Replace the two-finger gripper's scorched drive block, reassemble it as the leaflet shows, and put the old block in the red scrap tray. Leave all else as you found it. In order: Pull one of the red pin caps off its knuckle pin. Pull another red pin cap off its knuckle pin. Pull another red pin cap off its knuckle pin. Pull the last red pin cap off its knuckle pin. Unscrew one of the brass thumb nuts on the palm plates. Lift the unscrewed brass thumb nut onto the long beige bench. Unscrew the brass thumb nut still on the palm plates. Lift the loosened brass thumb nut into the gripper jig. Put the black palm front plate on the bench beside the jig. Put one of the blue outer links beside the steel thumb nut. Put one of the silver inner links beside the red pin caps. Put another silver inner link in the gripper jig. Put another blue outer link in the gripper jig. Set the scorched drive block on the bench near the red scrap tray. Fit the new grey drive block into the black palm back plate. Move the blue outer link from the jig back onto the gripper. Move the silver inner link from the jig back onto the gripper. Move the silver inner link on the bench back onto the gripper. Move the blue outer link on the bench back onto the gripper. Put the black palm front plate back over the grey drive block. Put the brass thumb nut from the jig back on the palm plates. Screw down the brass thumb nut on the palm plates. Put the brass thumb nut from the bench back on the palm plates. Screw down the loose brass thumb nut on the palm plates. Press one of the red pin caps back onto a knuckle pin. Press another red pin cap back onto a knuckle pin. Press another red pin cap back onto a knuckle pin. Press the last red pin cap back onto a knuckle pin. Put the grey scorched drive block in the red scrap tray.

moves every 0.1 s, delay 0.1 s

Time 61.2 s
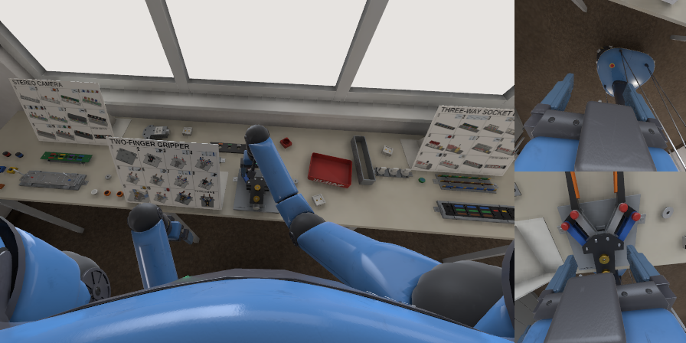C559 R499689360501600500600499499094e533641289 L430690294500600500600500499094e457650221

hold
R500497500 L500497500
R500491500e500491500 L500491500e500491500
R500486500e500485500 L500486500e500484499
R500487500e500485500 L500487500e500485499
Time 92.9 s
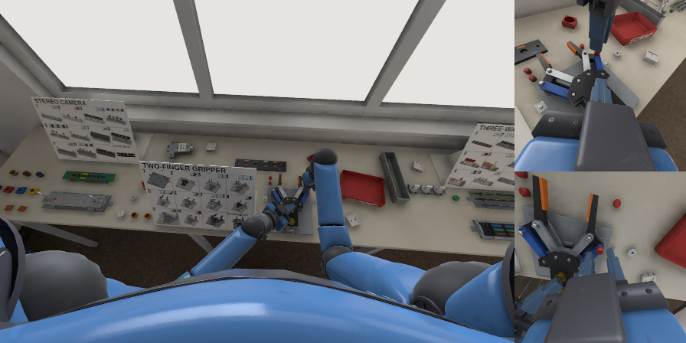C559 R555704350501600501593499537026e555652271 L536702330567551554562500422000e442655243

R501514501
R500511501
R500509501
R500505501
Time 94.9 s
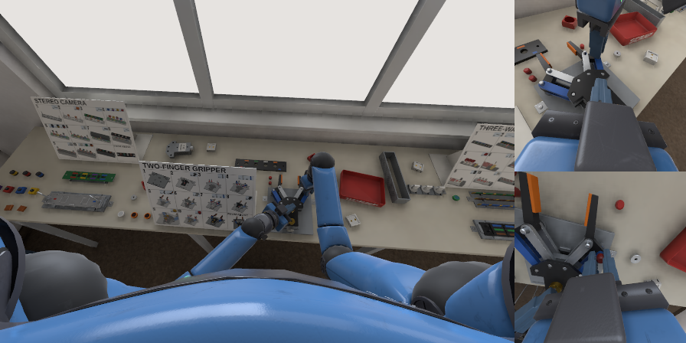C559 R555710351501600501593499537014e555652271 L536702330567551554562500422000e442655243

R501491500
R500489501
R500493501
R500496501499500500500
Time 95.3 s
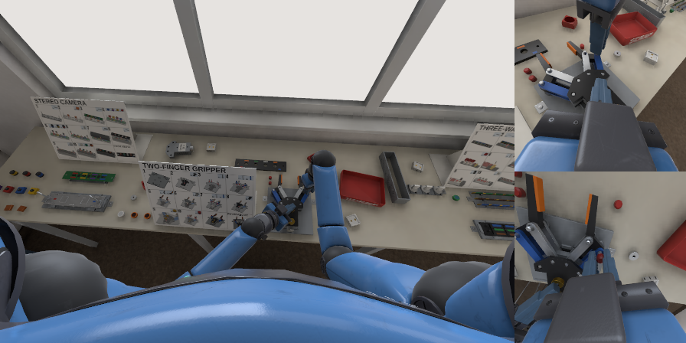C559 R555707351501600501593499537014e555652271 L536702330567551554562500422000e442655243

hold
hold
hold
hold
R501494504500503500500 L498501500498500502540
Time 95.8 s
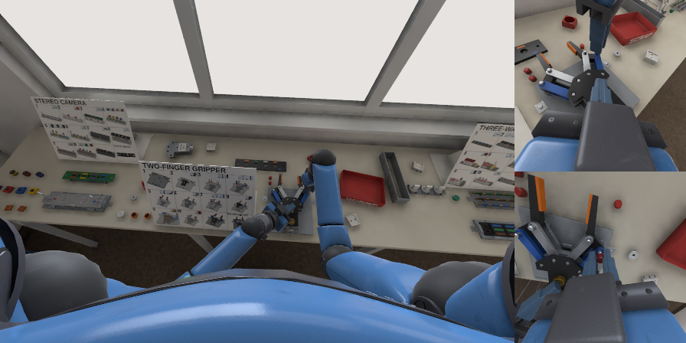C559 R555706350501600500593499537014e555652271 L536702330567551554562500422000e442655243

R501489507500506500500 L497493499497499504540
R503489512500510500500 L492488494493496508540
R504492516500513500500 L485488487489493513540
R505496520500516500500 L474492479483488518540
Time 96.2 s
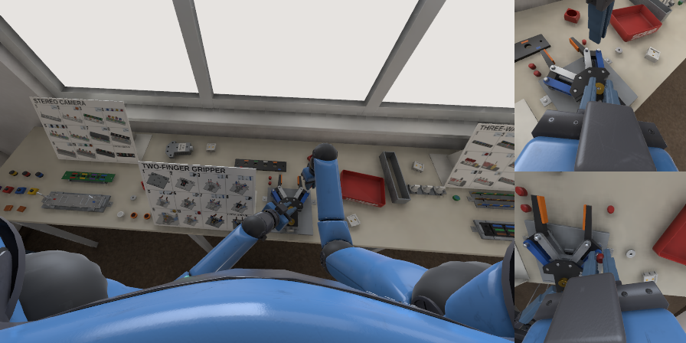C559 R555702354501600500597499526014e554651273 L533699328560561551565499424025e441654241

R505500522500517500500 L465495472479484521540
R506505519500515500500 L459496468477481520500
R506510514501513500500 L456496466476479518500
R504516509501509500500 L452498471478479514500
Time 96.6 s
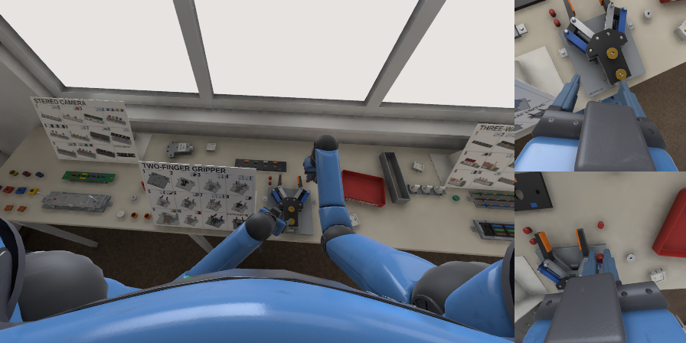C559 R558703363501600500600499502014e555647283 L517697315527588538583499444072e440654242

R502521505500505500500 L449501477481480511500
R500527501500503500500 L449505483483482508500
R499532499 L451508488485483506500
R499529500 L456508492487485504500
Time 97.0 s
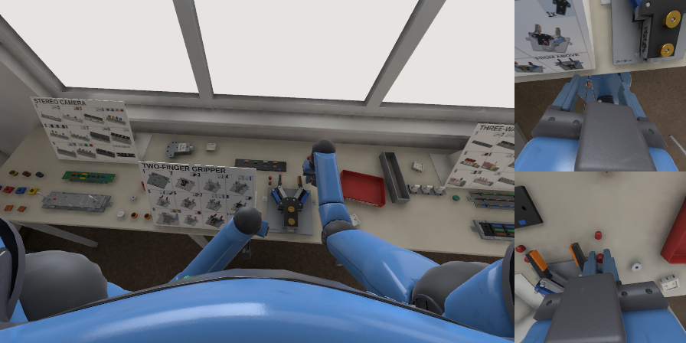C559 R558714365501600499600499495014e556646286 L496698306506599516595499470072e439654239

R500522500 L461507494490487503500
R500515500 L467506496493489502500
R500510500501500500514 L473505498494491501500
R500505500501500500512 L481503499496494501500
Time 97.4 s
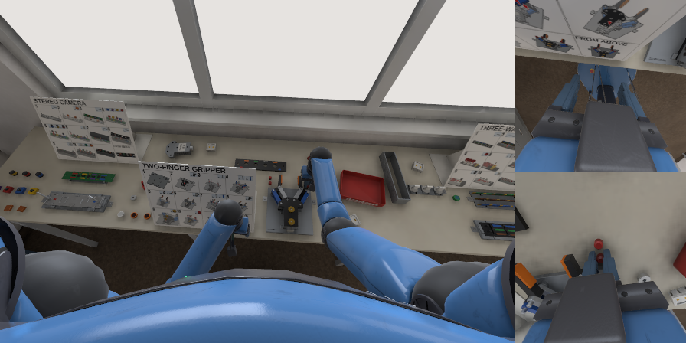C559 R558723364501600500600499495014e556645287 L479701304501600503599499489072e438653234

R501501500500500500500 L488502499498496501500
L495501499
L499501500
hold
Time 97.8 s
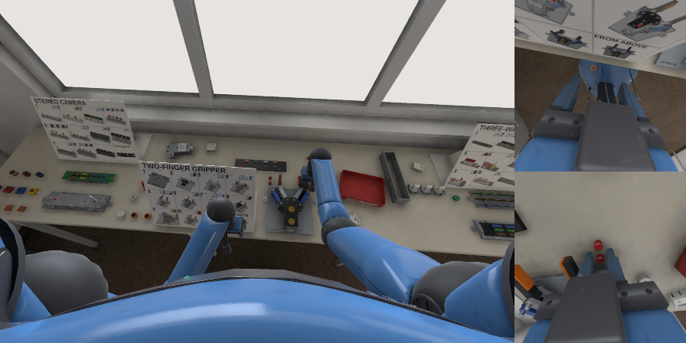C559 R558724365501600500600499495026e556645288 L475701303500600500600500494072e439653232

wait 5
R500500499
hold
R499500499
hold
hold
R500491500
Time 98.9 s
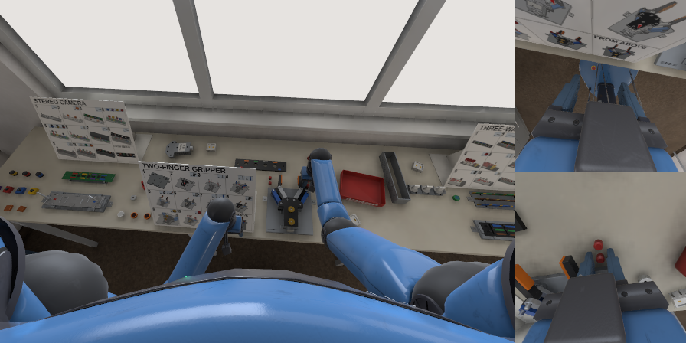C559 R558724364501600500600499495026e556645287 L475702303500600500600500494072e439653232

R500481500
R500471500
R500465499500500500508
R500467498500502500500
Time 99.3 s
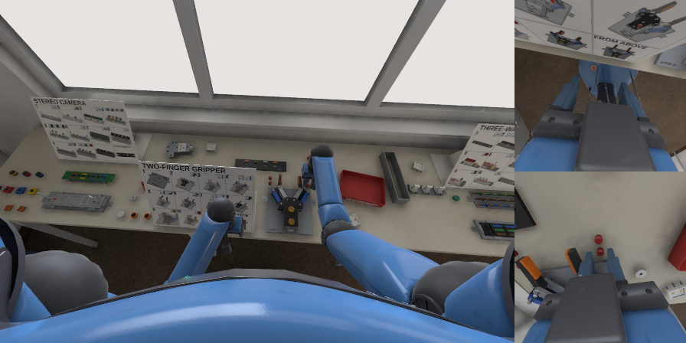C559 R558716364501600500600499495026e556646285 L475702303500600500600500494072e439653232

R499473498500505500500
R495480495499509500500
R491486489499514500500
R488491483500522500500
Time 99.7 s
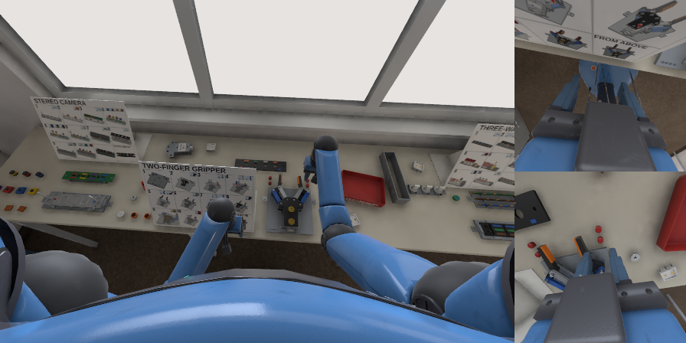C559 R557704363501600500599499487034e555647283 L475702303500600500600500494072e439653232

R485494477500529500500
R482496472500535500500
R479498471500540500500
R479500471500542500500
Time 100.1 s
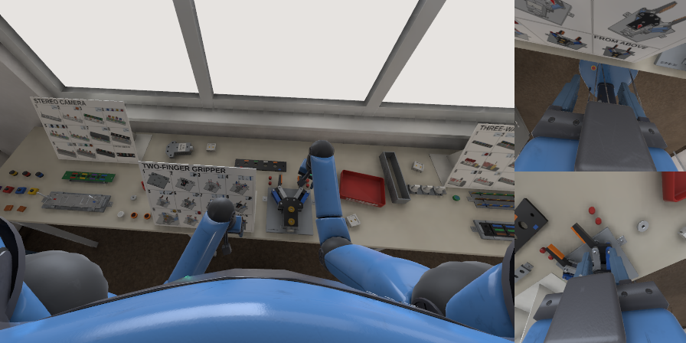C559 R550700353501600500585499447034e553650274 L475702303500600500600500494072e439653232

R480501471500542501500
R479500470499542501500
R478499470499540500500
R481500473500532500500
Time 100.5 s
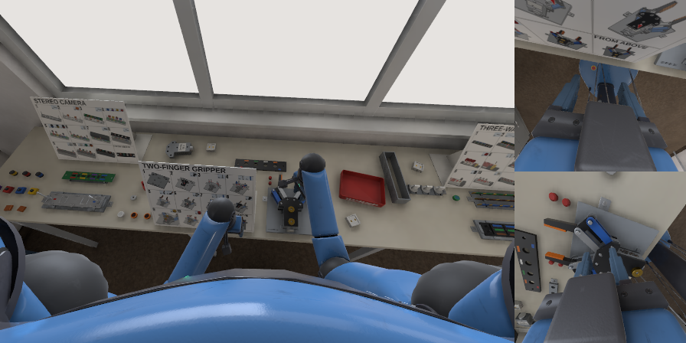C559 R541700340501600499536499407034e552653262 L475702303500600500600500494072e439653232

R486501477500524501500
R490501484500515501500
R493501490500508500500
R496501495
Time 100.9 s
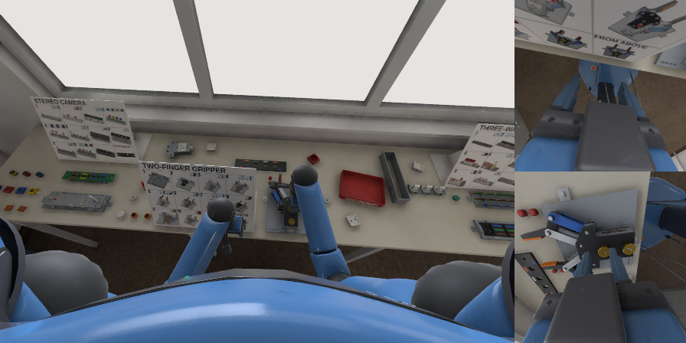C559 R534700330500600500498500400034e553655253 L475702304500600500600500494072e439653232

R499501498499501500500
R500500500
hold
hold
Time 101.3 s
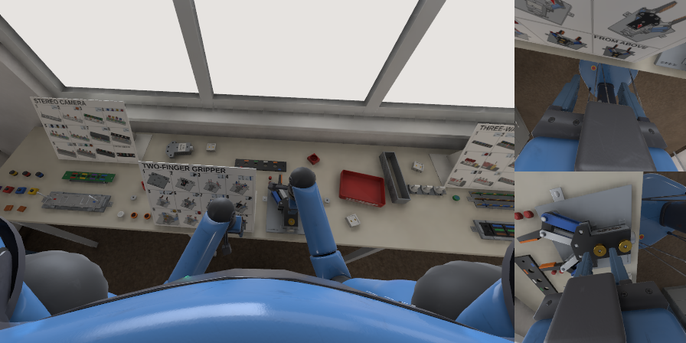C559 R533701329500600499495499400034e553655252 L475702303500600500600500494072e439653232

R501505500
R502510501
R502513500
R501513500
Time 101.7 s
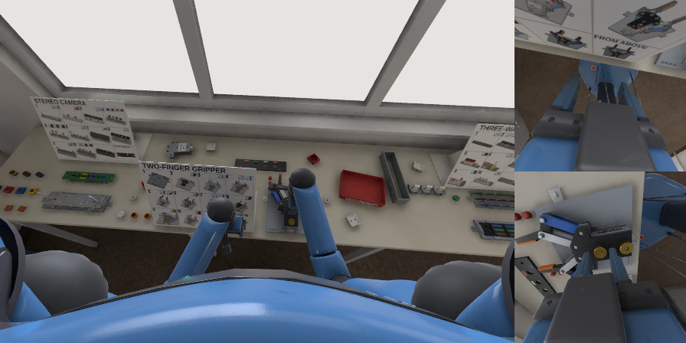C559 R533703329500600499495499400034e553655253 L475702303500600500600500494072e439653232

R500510500
R500507500
hold
R500501500
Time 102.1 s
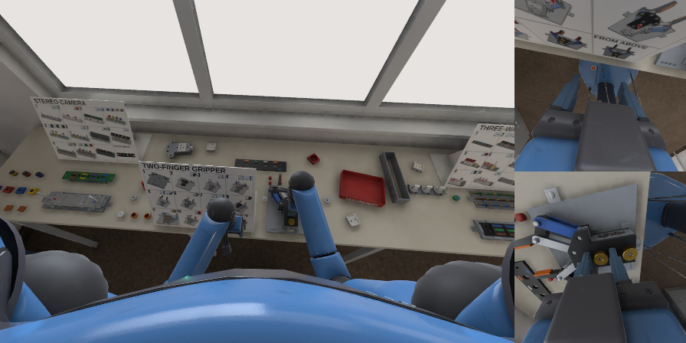C559 R534708329500600499495499400034e553655252 L475702303500600500600500494072e439653232

R500500500501500501483
hold
R499499500500500500500
hold
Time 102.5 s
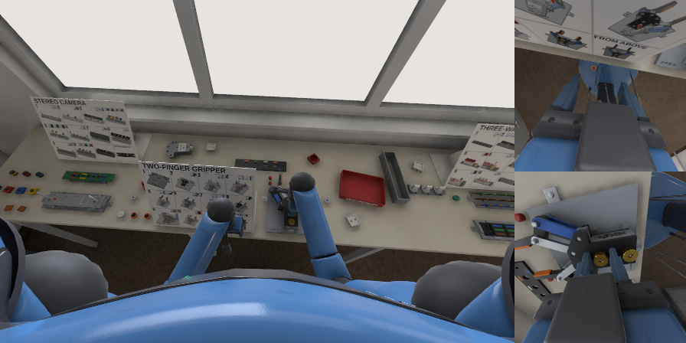C559 R534708329500600500495500400034e553655251 L475702303500600500600500494072e439653232

hold
R500500500
hold
R500500500500500500492
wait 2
R500500500500476500500
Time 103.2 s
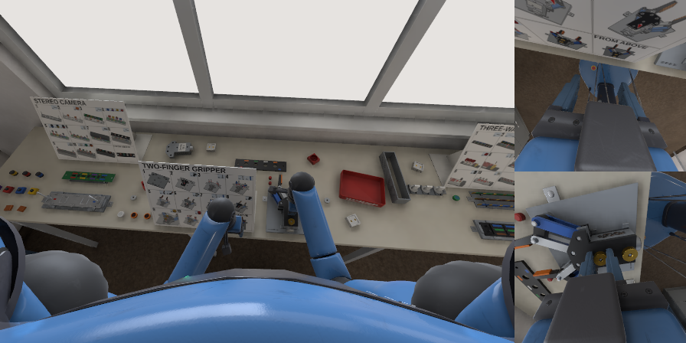C559 R534708329500600499495499400024e553655252 L475702303500600500600500494072e439653232

R500500500500452500500
R500500500500444500500
R500500500500444500500
R500500500500444500500
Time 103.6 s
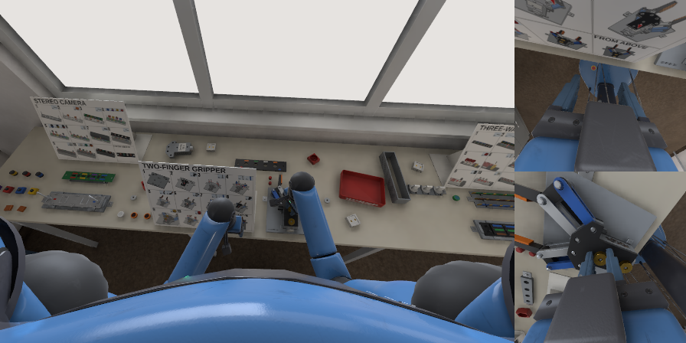C559 R534708329500600499559499419024e553655252 L475702303500600500600500494072e439653232

R500500500500444500500
R500500500500443500500
R500499500500443500500
R500499500500444500500
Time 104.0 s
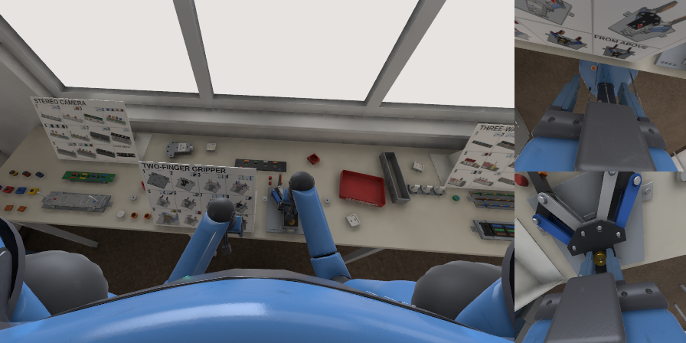C559 R534708329501600500600499493024e553655252 L475702303500600500600500494072e439653232

R500499500500444500500
R500499500500444500500
R501500500500444500500
R501500500500444500500
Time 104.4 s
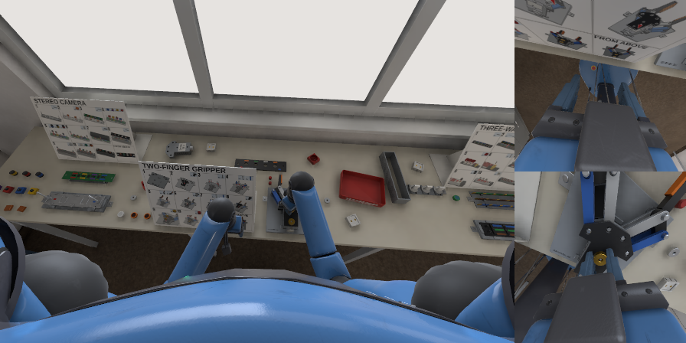C559 R534708329501600500570499571024e553655252 L475702303500600500600500494072e439653232

R501500500500444500500
R501500500500443500500
R501500500500443500500
R501500501500444500500
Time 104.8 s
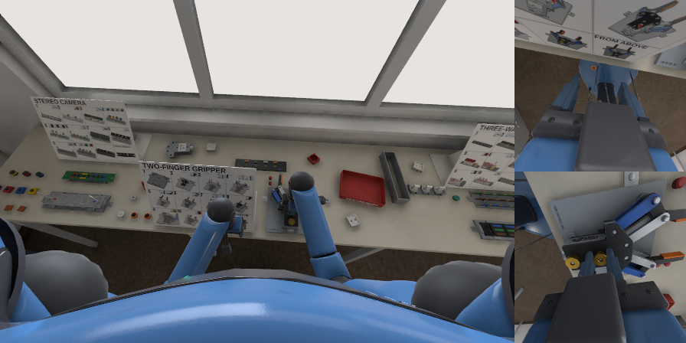C559 R534708330500600501491499600024e553655252 L475702304500600500600500494072e439653232

R501500501500444500500
R501500501500444500500
R501499501500444500514
R501499501500443500508
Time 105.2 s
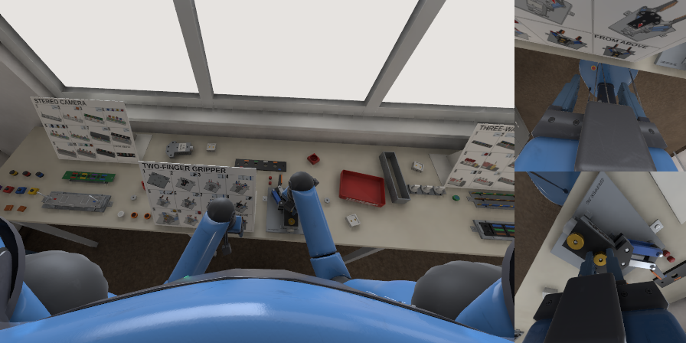C559 R534708330500600500419499558024e553655252 L475702304500600500600500494072e439653232

R500499501500447500500
R500499501500468500500
R500499501500493500500
R500500500500523500500
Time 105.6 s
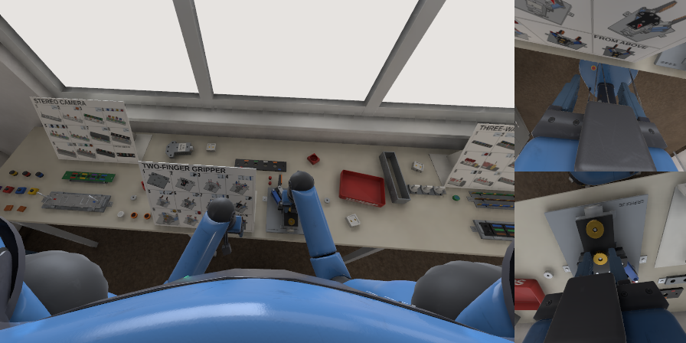C559 R533708330499600500400499501032e553655252 L475702303500600500600500494072e439653232

R500500499500547500500
R501500499500556500500
R501500500500558500500
R500500501500558500500
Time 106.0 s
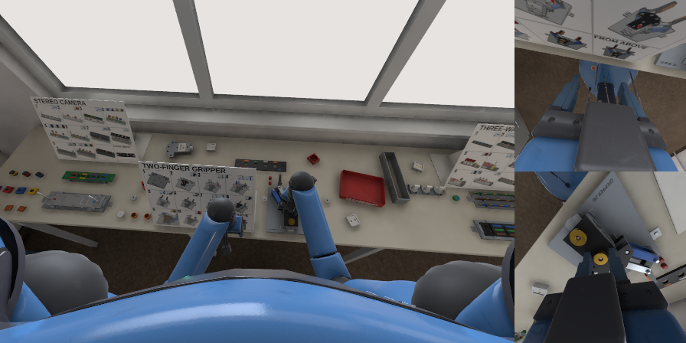C559 R534708330499600500424499565032e553655252 L475702303500600500600500494072e439653232

R499499501500558500500
R499499500500557500500
R500500500500557500500
R500500500500558500500
